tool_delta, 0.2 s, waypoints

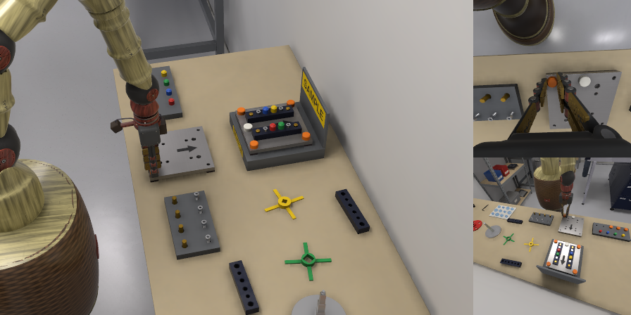R -228 1254 1262, 1 100 1, -23 -1 97, 22. Base. Camera 1298, 0 69 72, 100 0 0

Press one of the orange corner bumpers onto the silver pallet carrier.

R501500497500500500515 B500500500
